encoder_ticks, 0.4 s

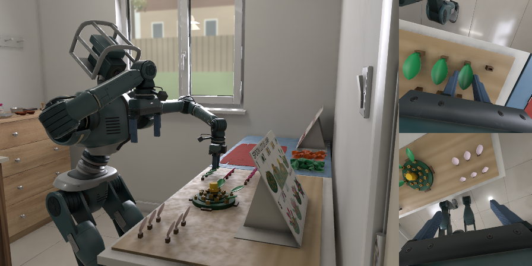R joints 99 44 -66 112 -72 115 -106, 377 -178 295, 0 0 -100, 0 -100 0, 110. L joints 94 85 -109 115 -93 80 -141, 342 403 44, -8 -1 -100, -16 99 1, 32. Torso joints 333. Base. Camera 1065 -1068 496, -48 86 -17, 88 48 0
3170,2548,1297,3323,1233,3355,837,110,3123,3011,802,3353,985,2957,447,32,333,0,0,2048

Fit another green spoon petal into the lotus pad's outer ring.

3170,2548,1297,3323,1233,3355,837,110,3128,3012,809,3355,990,2969,448,26,333,0,0,2048
